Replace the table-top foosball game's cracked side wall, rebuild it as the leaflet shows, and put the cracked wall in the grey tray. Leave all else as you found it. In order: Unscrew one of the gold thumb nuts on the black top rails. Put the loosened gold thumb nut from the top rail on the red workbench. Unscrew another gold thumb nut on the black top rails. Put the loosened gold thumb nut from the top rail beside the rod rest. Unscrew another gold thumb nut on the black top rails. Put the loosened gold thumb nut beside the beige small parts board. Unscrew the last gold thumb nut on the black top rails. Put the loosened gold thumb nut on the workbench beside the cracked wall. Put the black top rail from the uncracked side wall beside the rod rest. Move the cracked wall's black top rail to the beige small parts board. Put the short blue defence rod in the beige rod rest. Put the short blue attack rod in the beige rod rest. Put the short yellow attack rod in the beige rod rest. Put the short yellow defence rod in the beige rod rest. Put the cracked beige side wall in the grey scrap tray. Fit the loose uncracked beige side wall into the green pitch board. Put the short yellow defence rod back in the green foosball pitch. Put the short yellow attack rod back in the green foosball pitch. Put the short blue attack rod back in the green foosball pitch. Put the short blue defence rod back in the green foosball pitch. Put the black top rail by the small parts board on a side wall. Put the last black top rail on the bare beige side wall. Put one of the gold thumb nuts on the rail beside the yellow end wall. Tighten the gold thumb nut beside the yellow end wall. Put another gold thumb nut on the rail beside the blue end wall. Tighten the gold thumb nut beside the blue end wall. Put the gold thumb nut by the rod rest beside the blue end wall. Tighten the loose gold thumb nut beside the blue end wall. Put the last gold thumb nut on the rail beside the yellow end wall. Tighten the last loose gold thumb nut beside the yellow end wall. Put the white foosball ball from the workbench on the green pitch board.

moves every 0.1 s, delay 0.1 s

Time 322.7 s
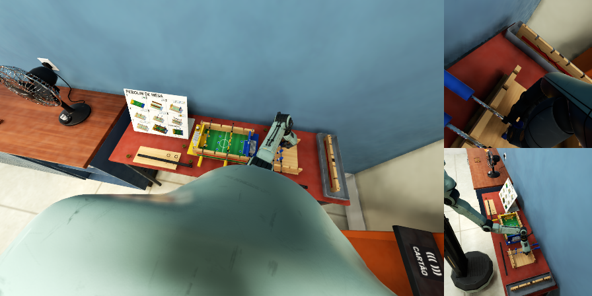C562 R602718369480598501596520478006t520543648i531568651m508569650r487549571e536645298 E520562

R500490500r500501497
R500485500m500492496
R500482500t503516494r500501498
R500482500t503517494i498490496m500491496r500502499
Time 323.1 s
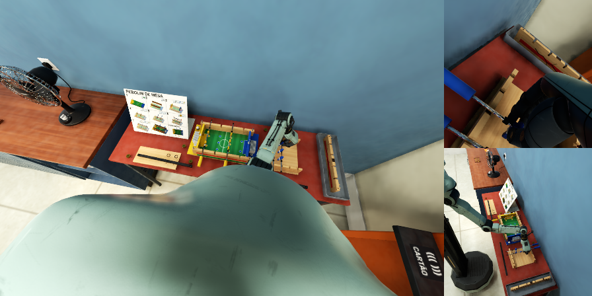C562 R602713369480598501596520478006t520543648i531567650m508569650r487550568e536646297 E520562

R500485501t502518494
R500491501
hold
hold
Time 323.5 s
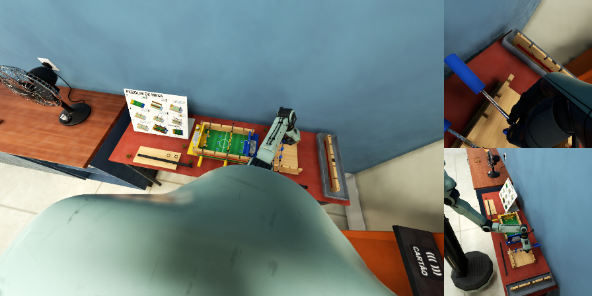C562 R602708369480598501596520478005t521543648i531566650m508569650r487552568e536646297 E520562

hold
R496489498498498499500
R490478497496497498500
R478471499496495498500
R467468502496494499500
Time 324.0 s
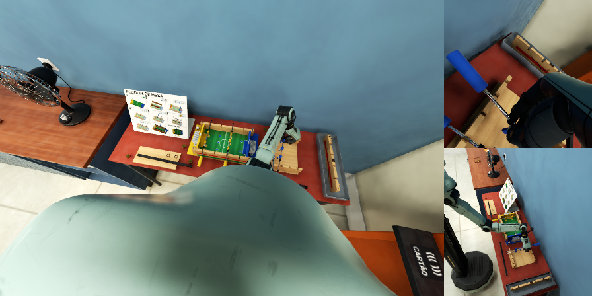C562 R600703369481598498596518480005t521544648i531566650m508569650r487552568e534646297 E520562

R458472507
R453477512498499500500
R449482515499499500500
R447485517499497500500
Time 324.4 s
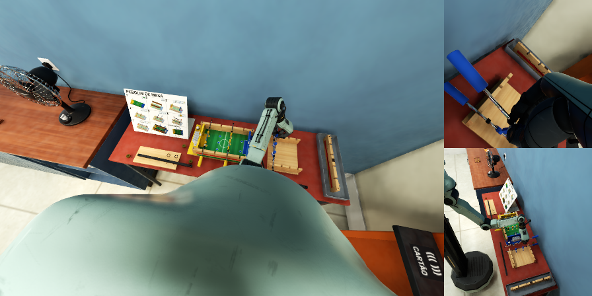C562 R581690372483598494598515485005t521544648i531566650m508569650r487552568e524649298 E520562

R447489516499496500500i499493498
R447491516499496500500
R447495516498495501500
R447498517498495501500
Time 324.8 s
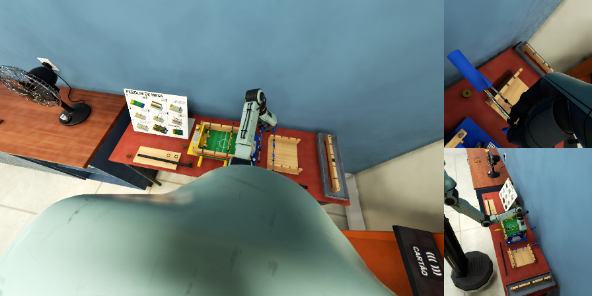C562 R560686378485599492598514490005t521544648i531566650m508569650r487552568e517649301 E520562

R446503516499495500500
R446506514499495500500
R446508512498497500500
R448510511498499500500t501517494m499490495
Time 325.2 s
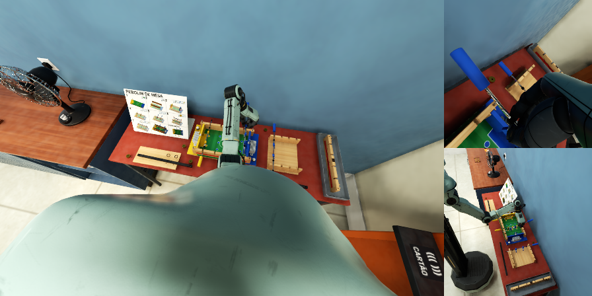C562 R534687386486598488599513497004t521544648i531566650m508569650r487552568e505646305 E520562

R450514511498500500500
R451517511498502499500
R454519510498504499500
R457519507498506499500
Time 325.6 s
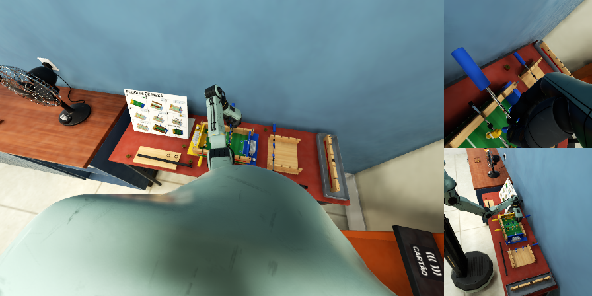C562 R511694391488598485599511495004t521544648i531566650m508569650r487552568e494640312 E520562

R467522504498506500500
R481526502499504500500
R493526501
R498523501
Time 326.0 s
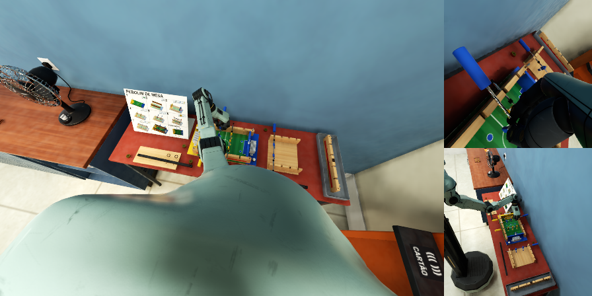C562 R499705392489598484599509487004t521544648i531566650m508568650r487552568e489633318 E520562

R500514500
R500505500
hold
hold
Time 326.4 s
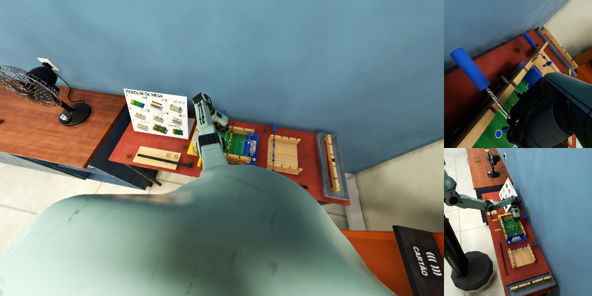C562 R499710392488598484599510488004t521544648i531566650m508569649r487552568e489632319 E520562

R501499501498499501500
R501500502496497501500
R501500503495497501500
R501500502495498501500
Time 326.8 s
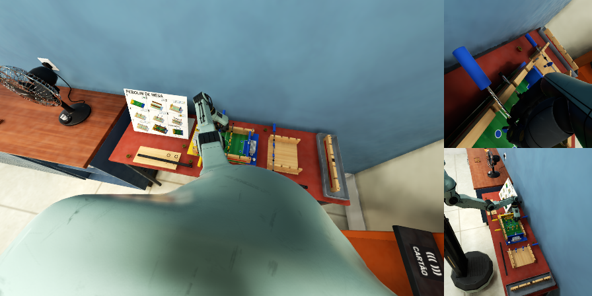C562 R499710393488597480599511490004t521544648i531566650m508568649r487552568e489628322 E520562

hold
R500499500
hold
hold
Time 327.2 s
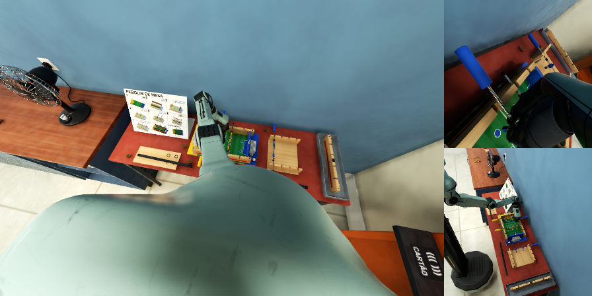C562 R499710393487596476599511491004t521544648i531566650m508568649r487552568e488625324 E520562

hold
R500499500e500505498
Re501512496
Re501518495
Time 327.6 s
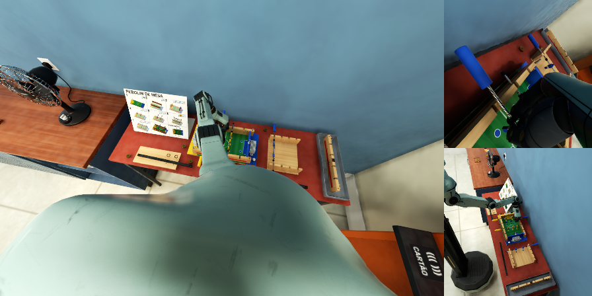C562 R499709393487596476599511491004t521544648i531566650m508568649r487552568e489627323 E520562

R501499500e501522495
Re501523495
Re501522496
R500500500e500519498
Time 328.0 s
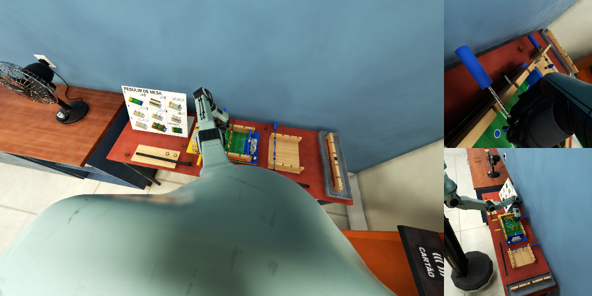C562 R499702393487596477599511491004t521544648i531566650m508568649r487552568e489630321 E520562

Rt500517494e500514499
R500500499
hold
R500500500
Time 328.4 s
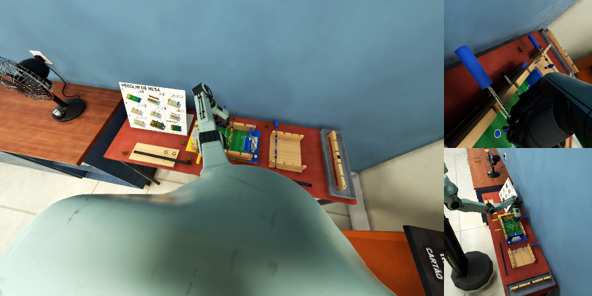C562 R499698393487596476599511491004t521544648i531566650m508568649r487552568e489630321 E520562

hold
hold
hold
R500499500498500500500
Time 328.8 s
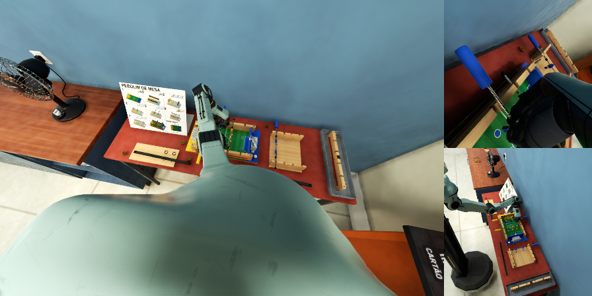C562 R499698393487596476599511491004t521544648i531566650m508568649r487552568e489630321 E520562

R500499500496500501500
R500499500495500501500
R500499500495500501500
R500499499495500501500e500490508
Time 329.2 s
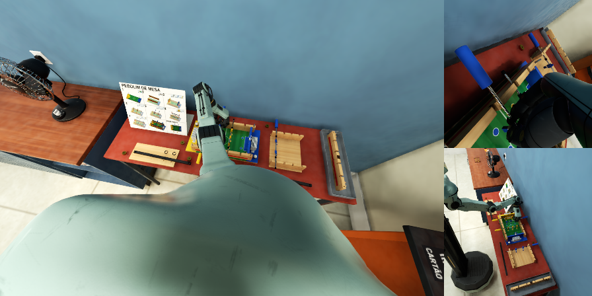C562 R499698393486594470599511490004t521544648i531566650m508568649r487552568e489624325 E520562

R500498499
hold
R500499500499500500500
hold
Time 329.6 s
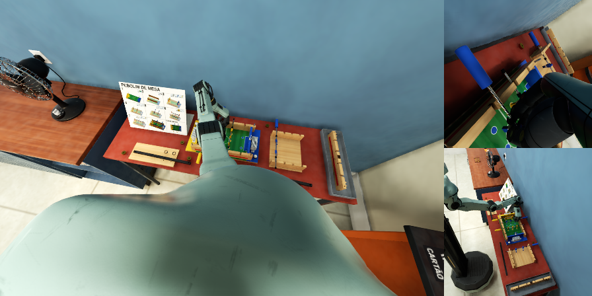C562 R499697392486593467599512490004t521544648i531566650m508568649r487552568e489622327 E520562

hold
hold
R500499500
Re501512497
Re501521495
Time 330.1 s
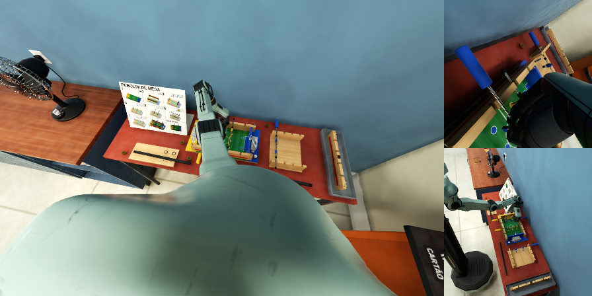C562 R499696393486593467599512490004t521544648i531566650m508568649r487552568e489623327 E520562

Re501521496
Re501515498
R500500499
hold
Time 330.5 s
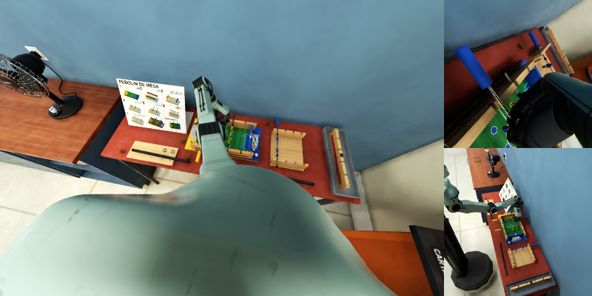C562 R499690392486593467599512490004t521544648i531566650m508568649r487552568e489624326 E520562

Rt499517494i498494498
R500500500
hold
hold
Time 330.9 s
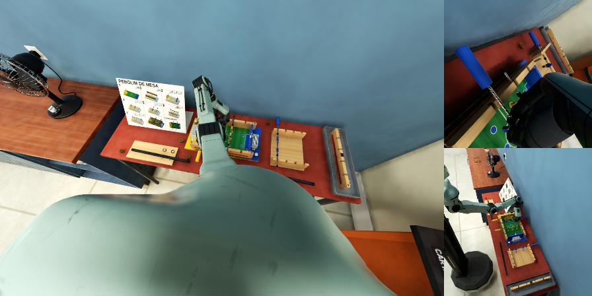C562 R499690392486593467599512490004t520544648i531566650m508568649r487552568e489623326 E520562

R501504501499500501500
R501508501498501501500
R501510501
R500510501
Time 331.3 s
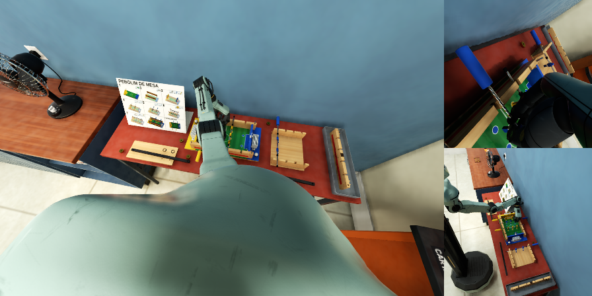C562 R499692393485592465599512489004t520544648i531566650m508568649r487552568e489620329 E520562

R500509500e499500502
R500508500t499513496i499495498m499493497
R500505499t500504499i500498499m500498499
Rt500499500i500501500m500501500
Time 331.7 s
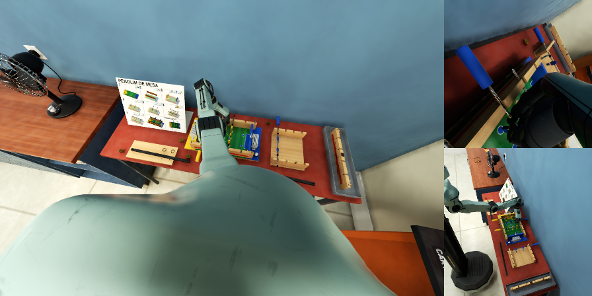C562 R499696393485592465599512489004t520544648i531566650m508568650r487552568e489618329 E520562

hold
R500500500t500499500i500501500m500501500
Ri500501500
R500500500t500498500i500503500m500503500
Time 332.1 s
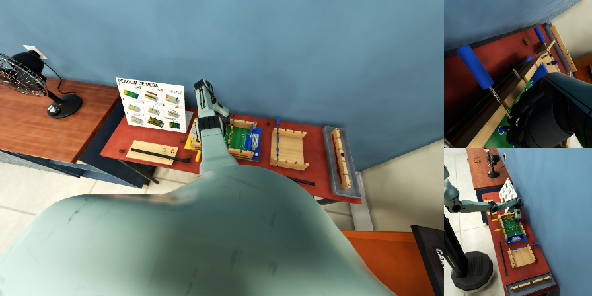C562 R499696393485592465599512489008t520542648i531568650m508570650r487552568e489618329 E520562

Rt500493500i500509500m500506500r500498503
Rt500492500i500510500m500506500r500499506
Rt500495500i500507500r500499506
R500499500t499499500i500502500r500499507
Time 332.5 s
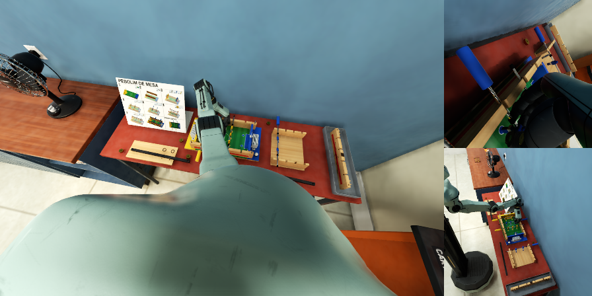C562 R499696393485592465599512489020t520536649i531575650m508575650r487550570e489618329 E520562

R500493502r500499505
R501486505r500498505
R502482506501497500500
R502481507501492501500
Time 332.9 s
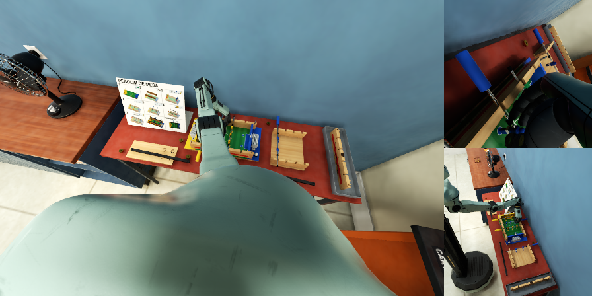C562 R500692394485593465599512489023t519535649i531577650m508577650r487549579e489619329 E520562

R501484507501487502500
R500486507502483503500
R500492505502482503500
R501495503503482503500
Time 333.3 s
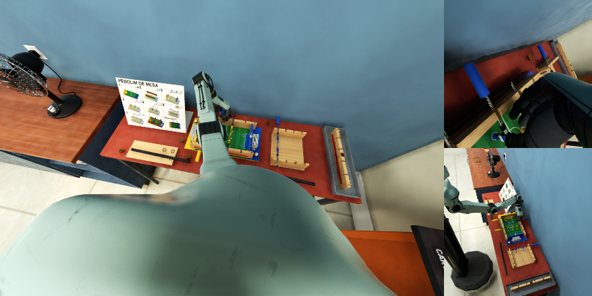C562 R501685398489593465598516511023t519535649i531577650m508577650r487548579e490626324 E520562

R504497501503482503500
R507498499502482503500
R510499498502482503500
R513499497502482502500
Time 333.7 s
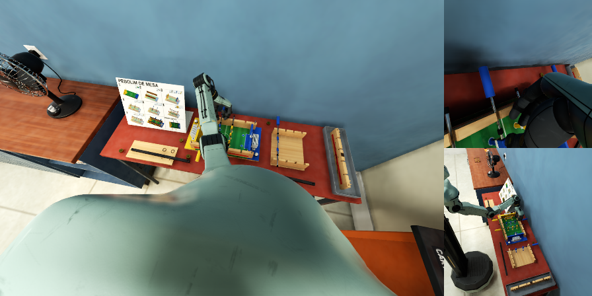C562 R503684399494594466590519538023t519535649i531577650m508577650r487548579e493636316 E520562

R516499496502482502500
R518498495501482503500
R519497494501482503500
R520496493501482502500
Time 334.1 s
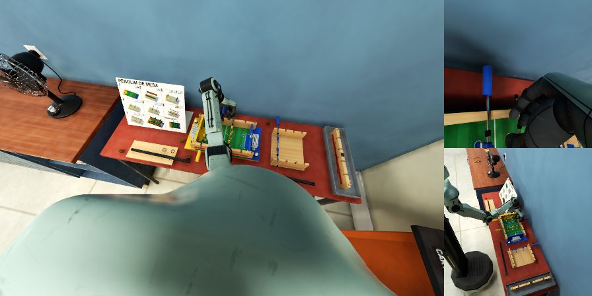C562 R511683398500595467575521562023t519535649i531577650m508577650r487548579e499644308 E520562

R521496493500482502500
R522496493500482502500
R524496493500482502500
R525496492500482502500
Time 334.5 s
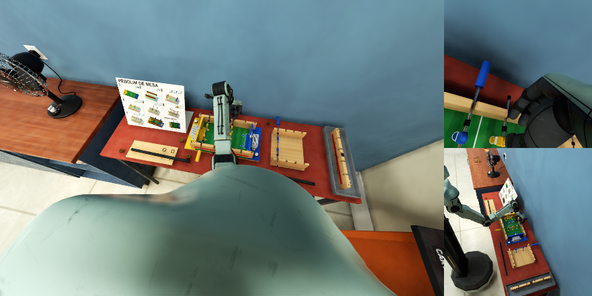C562 R521681396506595469554523581023t519535649i531577650m508577650r487548579e505649302 E520562

R525495492500482502500
R524496492499482501500
R524497492499482501500
R524498491499482502500
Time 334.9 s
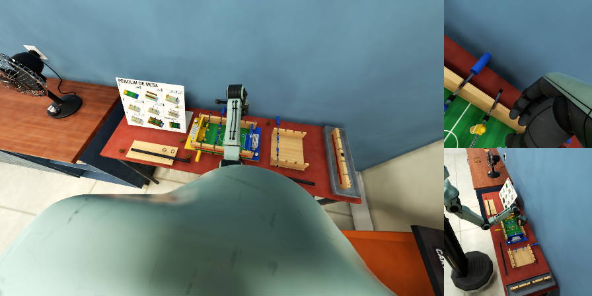C562 R531680394513595471529524593023t519535649i531577650m508577650r487548579e512651298 E520562

R525498491499482502500
R525498491499482501500
R524498491499482501500
R524498491499482501500
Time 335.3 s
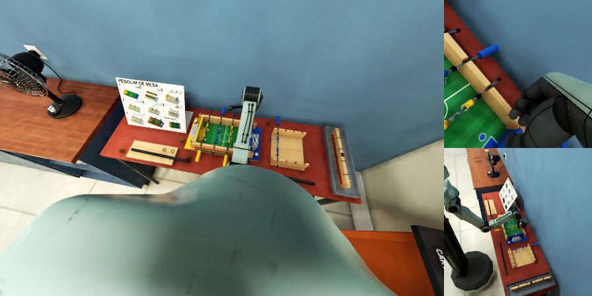C562 R542679391519595474501526597023t519535649i531577650m508577650r487548579e518651296 E520562

R525498491499482501500
R525499491498482501500
R524500491498482501500
R523500491498482501500
